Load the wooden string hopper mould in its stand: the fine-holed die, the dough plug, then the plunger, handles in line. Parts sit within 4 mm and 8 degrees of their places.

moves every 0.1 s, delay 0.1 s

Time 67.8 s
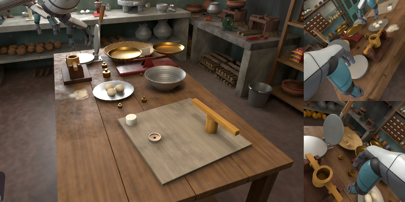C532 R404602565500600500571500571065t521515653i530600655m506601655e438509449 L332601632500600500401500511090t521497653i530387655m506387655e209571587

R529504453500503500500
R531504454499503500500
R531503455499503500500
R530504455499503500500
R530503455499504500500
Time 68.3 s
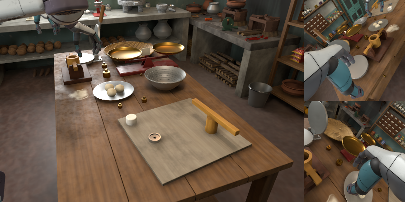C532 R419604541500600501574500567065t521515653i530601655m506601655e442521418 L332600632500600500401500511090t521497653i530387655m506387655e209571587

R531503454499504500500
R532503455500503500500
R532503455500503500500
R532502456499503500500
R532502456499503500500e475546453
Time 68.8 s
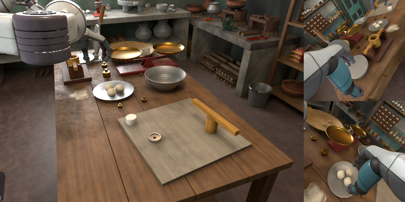C532 R435605517499600501578500562065t521515653i530601655m506601655e436544385 L332601632500600500401500511090t521497653i530387655m506387655e209571587

R531503456500503499500e472541456
R530504454499503499500e470538458
R531504454499504500500e470535464
R532504456500504500500e470531468
R532505455500503500500e470526471
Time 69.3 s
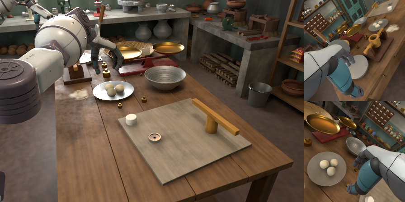C532 R452607493499600500581500558065t521515653i530601655m506601655e421566362 L332600632500600500401500511090t521497653i530387655m506387655e209571587

R531503454499503499500
R531503453499503499500
R531505453499503500500
R530512454500503500500e474514480
R527519458500503500500
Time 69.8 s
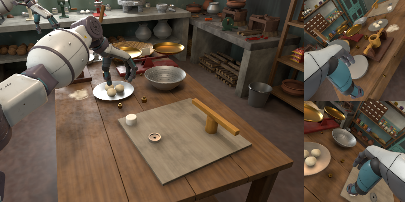C532 R468609469499600500584500554065t521515653i530601655m506601655e405579349 L332601632500600500401500511090t521497653i530387655m506387655e209571587

R520528469499503499500
R513534482499503499500
R506535493500503499500
R503530499
R501523501500501500500e498502499
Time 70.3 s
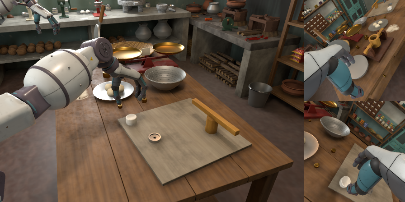C532 R478623455500600500587500549065t521515653i530601655m506601655e396584343 L332600632500600500401500511090t521497653i530387655m506387655e209571588

R499515501500501500500
R499507500
hold
R500500500
hold
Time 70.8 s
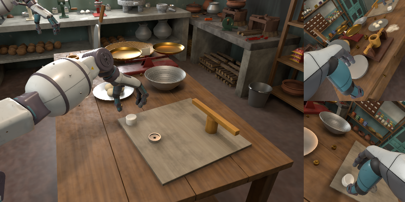C532 R478631455500600500588500548065t521515653i530601655m506601655e395585343 L332601632500600500401500511090t521497653i530387655m506387655e210571588

hold
R500504500t500504500i500496500m500496500
R500509500t500503500i500498500m500499500
R501516500t500507500i500496500m500498500
R502522500t500502500m500498500
R502525500t500504500i500497500
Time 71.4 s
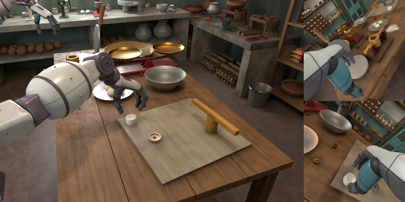C532 R478635455500600500588500548057t522520654i530597655m506599655e395586343 L332601632500600500401500511090t521497653i530387655m506387655e210571588

R500523500t500499500i500499500m500498500
R500518500
R499513500e500500501
hold
R500502500
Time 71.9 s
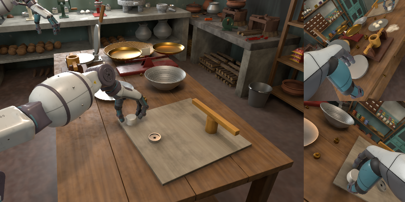C532 R478645455500600500588500548056t522520654i530596655m506596655e394588344 L332600632500600500401500511090t521497653i530387655m506387655e209571588

hold
hold
R500499500t500502500i500498500m500498500
R501498499t500505500i500495500m500495500
Rt500509500i500492500m500492500
Rt500510500i500490500m500490500
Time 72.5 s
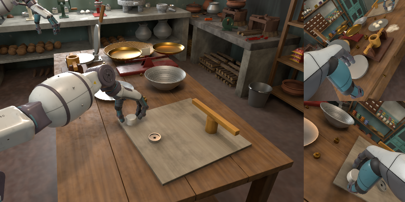C532 R478645455500600500588500548052t522522654i530593655m506594655e394588344 L332601632500600500401500511090t521497653i530387655m506387655e209571587

Rt500511500i500489500m500489500
Rt500500499i500499500m500500499
Rt500504499i500499499m500500499
R500501500t500509498i499497499m500499499
Rt500510498i499495499m500497499
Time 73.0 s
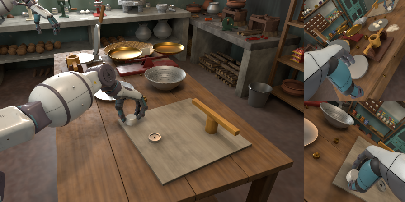C532 R479645455500600500588500548041t522526654i530587655m506588655e394588344 L332601632500600500401500511090t521497653i530387655m506387655e209571587

hold
Rt501510498i500493499m500495499
hold
hold
R500496500
R500490501
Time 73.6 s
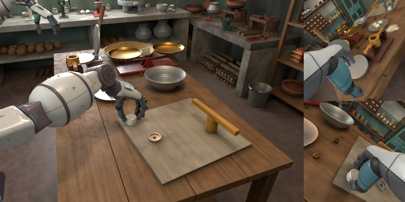C532 R479645455500600500588500548039t522528653i530586655m505587655e394588344 L332601632500600500401500511090t521497653i530387655m506387655e209571587

R500483501
R500478501
R500470501
R499463501
R499455501e508488501
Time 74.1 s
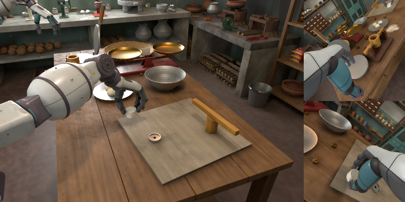C532 R479633455500600501588500548039t522528653i530586655m505587655e395586344 L332601632500600500401500511090t521497653i530387655m506387655e209571587

R499450502499499500500
R495449508499497500500
R490452516500497500500
R482461525500497500500
R475472532499497501500e521485513
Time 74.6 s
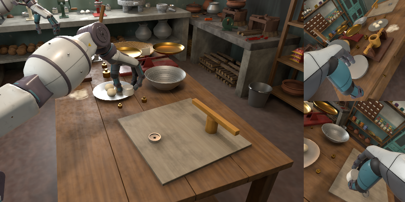C532 R475608460501600501586499551039t522528653i530586655m505587655e400581345 L332601632500600500401500511090t521497653i530387655m506387655e209571587

R469485537499497501500e522483514
R467494539500497500500e521484516
R467498540500496500500e521485516
R468498542500496500500
R468498542500497501500
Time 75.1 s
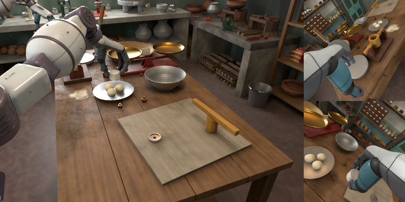C532 R459602479501600500583500556039t522528653i530586655m505587655e411573353 L332600632500600500401500511090t521497653i530387655m506387655e210571588

R469497542500497501500
R470497542500497500500
R470499542501496500500
R470500540501496501500
R470501538500497501500
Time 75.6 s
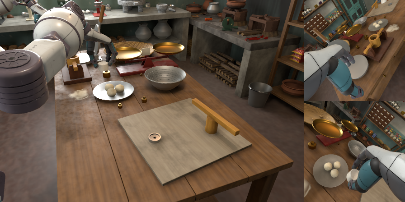C532 R443602501501600500579500561039t522528653i530586655m505587655e426560368 L332601632500600500401500511090t521497653i530387655m506387655e210571587

R470500539500497500500
R470498541501497500500
R469497542501497500500
R469496542500496501500e516455554
R469497542500496501500e512460556
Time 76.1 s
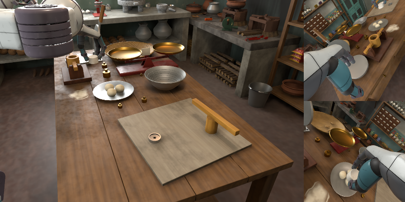C532 R427601523501600500576500565039t522528653i530586655m505587655e438538391 L332601632500600500401500511090t521497653i530387655m506387655e210571587

R469498542501497500500e508464558
R468498541501497500500e504466559
R467498540500497500500e501469559
R467497541500497500500t499510498
R468498542501496500500
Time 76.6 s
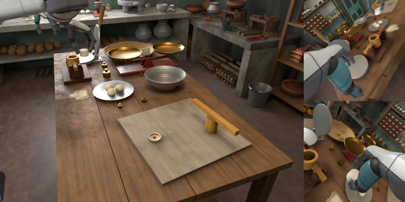C532 R410600544501600499572500569039t522528653i530586655m505587655e441518422 L332600632500600500401500511090t521497653i530387655m506387655e210571587

R469500542501496501500
R468500541501497501500
R468499540500497500500e487488555
R468499540500497500500
R468503540501497500500
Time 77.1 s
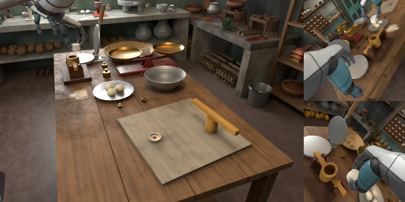C532 R393600566500600499568501573039t521528653i530586655m505588655e437507453 L332601632500600500401500511090t521497653i530387655m506387655e210571587

R469508539501498500500
R476519531
R485526521t501510498i500494498
R495527509
R500523501e501514507
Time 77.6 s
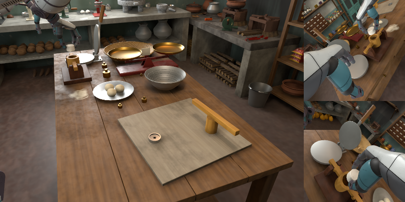C532 R381608582500600499566501575039t521528653i530586655m505587655e428507477 L331601632500600500401500511090t521497653i530387655m506387655e209571587

R501517498e503513502
R500512499
R500505501
R500503500
hold
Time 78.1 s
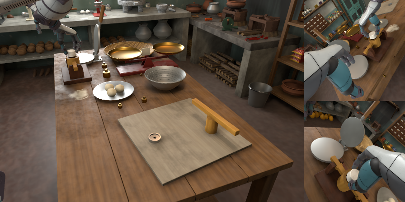C532 R381615582500600500566500575039t521528653i530586654m505587655e428511480 L332601632500600500401500511090t521497653i530387655m506387655e210571588

hold
hold
R501500500
R502501500
R502501499t502510499
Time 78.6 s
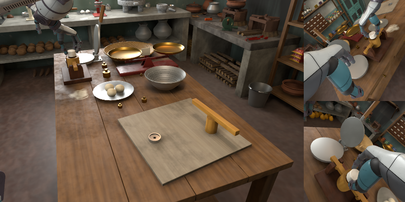C532 R382615582500600500566500575039t521528653i530586654m505587655e429512479 L332601632500600500401500511090t521497653i530387655m506387655e209571587

R502501498
R501501499
R500502500
R500502500
R500502500
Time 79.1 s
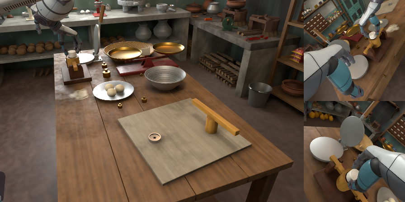C532 R382616582500600500566500575039t522528654i530586654m505587655e429512479 L332601632500600500401500511090t521497653i530387655m506387655e209571587

R500502500
R500503499
R500503499
R499503500
R500503500
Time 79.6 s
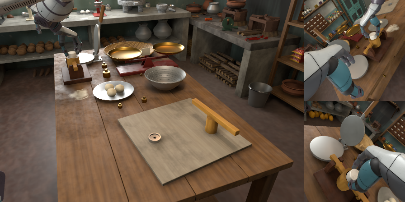C532 R382618582500600500566500575039t522528654i530586654m505587655e429513479 L332601632500600500401500511090t521497653i530387655m506387655e209571588

R500503500
R501503500
R500502501
R500502501
hold
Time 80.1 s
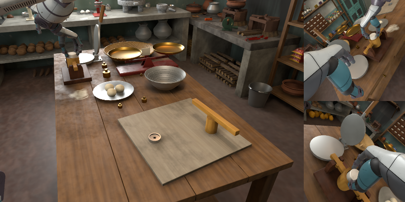C532 R382619582500600500566500575039t522528654i530586654m505587655e429513480 L332601632500600500401500511090t521497653i530387655m506387655e209571588

R500501500
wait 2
Rt500505499i500497499m500498499
Rt500501500i500499500m500499500
Rt500499500i500501500m500501500
Rm500501500
Rt500499500i500501500m500501500
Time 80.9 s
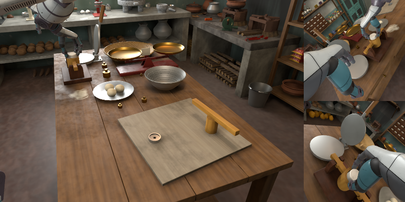C532 R382620582500600500566500575041t522526654i530587654m505588655e429514480 L332601632500600500401500511090t521497653i530387655m506387655e209571588

Rt500499500i500501500m500502500
Rt500495500i500505500m500505500
Rt500494500i500507500m500507500
hold
hold
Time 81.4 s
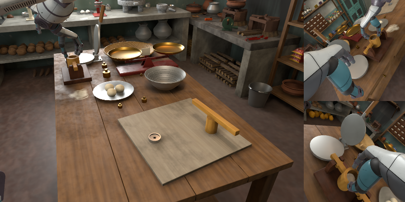C532 R382620582500600500566500575053t522521654i530593654m505595655e429514480 L332601632500600500401500511090t521497653i530387655m506387655e209571587

Rt500500499
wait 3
R500496500
R501490500
R501481500
R501475498
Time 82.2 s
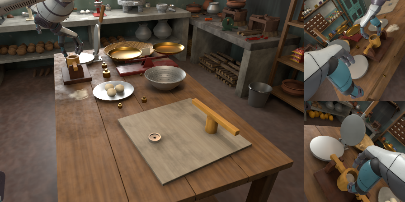C532 R382618582500600500566500575055t522520653i530595654m505596655e429513479 L332601632500600500401500511090t521497653i530387655m506387655e209571588

R506468494
R514466489500501500500t500501500i500499500m501497499
R527475480500502500500t500504500i500496500m501495499e513495463
R538488472500502500500t500503500i500498500m500498499e518505453
R544497467500502500500t499500500m500499500
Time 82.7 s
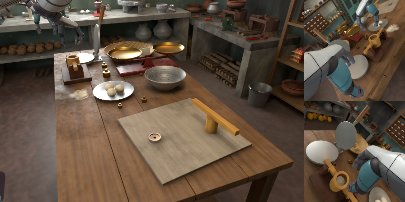C532 R388603577500600500567500574051t522522653i530593654m506593654e432506468 L331601632500600500401500511090t521497653i530387655m506387655e209571587

R544499466499502500500t499502500i500499500m500499500
R542498465499503500500t500502500i500498500m500499500
R541498464500503500500t500500501i500499500
R542499463500502500500t500500501e510520442
R543501464500502500500t500504500i500498500m500499500e507522444
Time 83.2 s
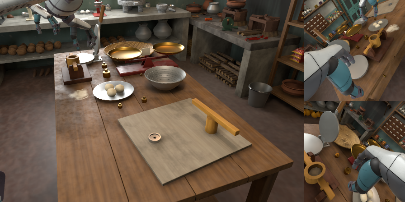C532 R411602559500600500571500571047t521524653i530591654m506592654e440512440 L332601632500600500401500511090t521497653i530387655m506387655e209571587

R541503464499503500500t500501499i499500500e504522448
R540502465499503500500e501524450
R540501466500503500500t500499500i500501500
R542501466
R543499467500502499500
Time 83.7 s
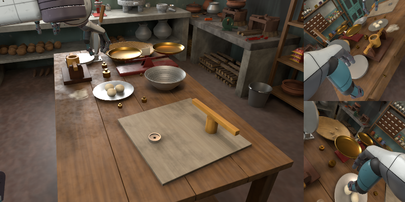C532 R432602541500600500574500568046t521525653i529591654m506591654e441525412 L332601632500600500401500511090t521497653i530387655m506387655e209571588

R544499468499503499500
R543498468499503500500
R542500467500503500500
R542502467
R542503468500502499500e490523472
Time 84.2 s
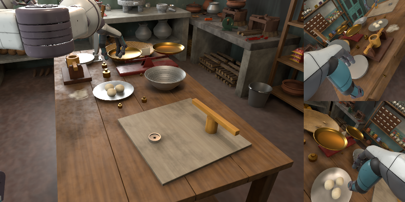C532 R455602523500600500576500564045t521525653i530591654m506591654e437540390 L332601632500600500401500511090t521497653i530387655m506387655e209571588

R542502469500503499500
R543502468499503500500
R544503468500503500500
R545503469500503500500
R544501468
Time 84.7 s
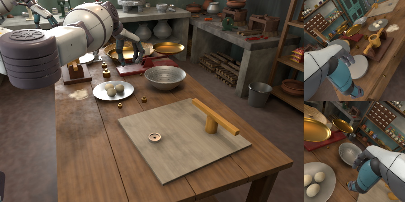C532 R477603506500600500579500561045t521525653i530591654m506591654e431551377 L332601632500600500401500511090t521497653i530387655m506387655e209571587

R543499467500502499500e492512488
R543500467500503499500e493508489
R542503467500503499500
R541504467500503499500
R541502467500503499500
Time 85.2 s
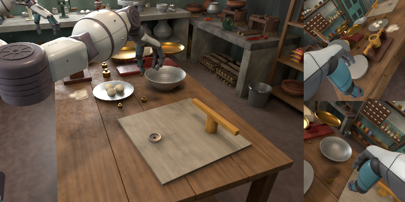C532 R500604489500600500582500558045t521525653i530591654m506591654e427557371 L332601632500600500401500511090t521497653i530387655m506387655e209571587

R542500467
R544499467499502499500
R543500468500503500500e502495502
R542501468500503500500
R542502468500503499500
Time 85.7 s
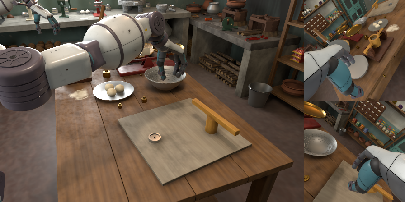C532 R523604472499600501584500554045t521525653i530591654m506591654e427559370 L332601632500600500401500511090t521497653i530387655m506387655e209571587

R543502468499503499500
R543501468500503499500
R543501469500502499500
R543502468500502499500
R542504468499503499500
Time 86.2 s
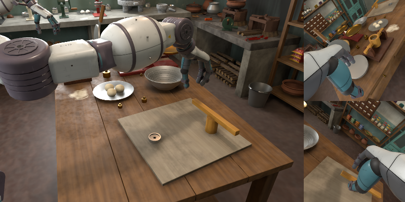C532 R545605455499600501586500550045t521525653i530591654m506591654e430554375 L332601632500600500401500511090t521497653i530387655m506387655e209571587

R536512471
R529519476
R517524485500501499500
R506526493
R501522498
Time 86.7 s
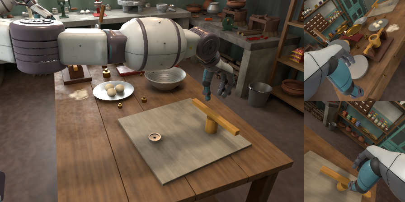C532 R562612441499600501588500548045t521525653i530591654m506591654e435544385 L332601632500600500401500511090t521497653i530387655m506387655e209571587

R501514500
R501507501
hold
hold
hold
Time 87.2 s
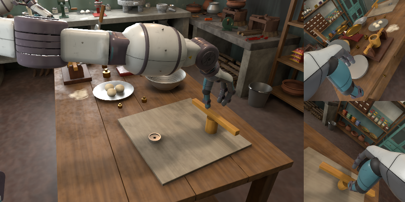C532 R562619441500600500588500548045t521525653i530591654m506591654e436543387 L332601632500600500401500511090t521497653i530387655m506387655e210571587

R500503499t500503500i500497500m500498500
R500507498t500505500i500496500m500496500
R500514498i500496500
R500519499t500504500i500496500m500496500
R499522498499500499500t500501500i500499500m500501500
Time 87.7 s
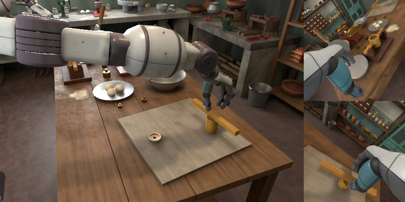C532 R562623440500600501588500548037t521530653i530587654m506587654e436543387 L332601632500600500401500511090t521497653i530387655m506387655e210571587

R498521498t500504499i500497499m500499500
R499516498500501500500t500501500i500499500m500498500
R500510498t500501500m500499500
Rt500504500i500498500m500499500
R500501500t500499500i500501500m500501500
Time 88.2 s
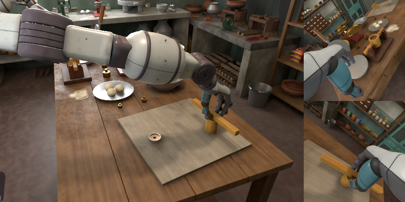C532 R562631439500600500588500547032t522532653i530584654m506585654e437542390 L332601632500600500401500511090t521497653i530387655m506387655e209571587

Rt500502500i500499500m500499500
Rt500498500i500501500
Rt500500501
Rt500503500i500497500m500497500
R501500501t500504500m500496500
Rt500505500
Rt500504500i500496500m500496500
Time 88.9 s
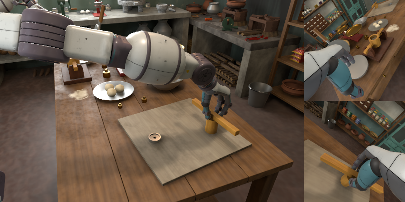C532 R562631439500600500588500547026t522535653i530582654m506582654e438542391 L332601632500600500401500511090t521497653i530387655m506387655e210571587

Rt500504500m500496500
Rt500504500i500496500m500496500
Rt499500500i500501500m500501500
Rt500507498i500497499m500499499
Rt501514496i500492498m500497499
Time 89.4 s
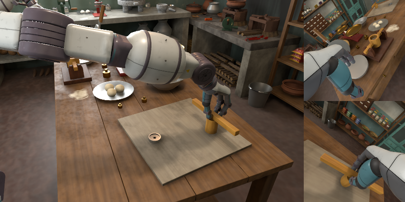C532 R562631440500600500588500547020t522538654i530579654m506579654e438542391 L332601632500600500401500511090t521497653i530387655m506387655e209571587

Rt502518494i500489497m500494498
hold
R500500500t502517495i499488497m500493498
hold
Rm500494498
R500496499i500489496
R501491499
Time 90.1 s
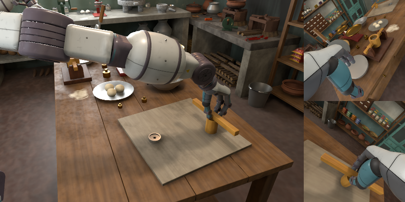C532 R562631440500600500588500547017t522540653i529577655m506578654e438542391 L332601632500600500401500511090t521497653i530387655m506387655e209571587

R501484499
R501479500
R501472500
R502465500
R500458501
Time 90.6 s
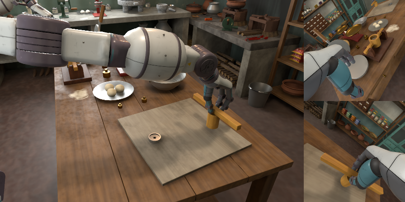C532 R562622439500600500588500547017t522540653i530577654m506578654e436544387 L332601632500600500401500511090t521497653i530387655m506387655e209571587

R497454504
R488453510e495508486
R478456516
R469466523
R463475530500501500500
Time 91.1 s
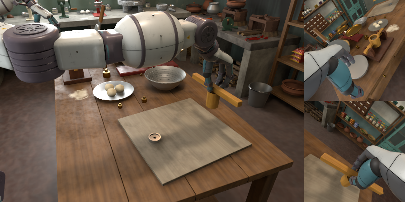C532 R558600443501600500588499547017t522540653i530577654m506578654e433549380 L332601632500600500401500511090t521497653i530387655m506387655e209571587

R460486534
R458494535
R457498536
R456499537500500501500e496506494
R456501535e497503495
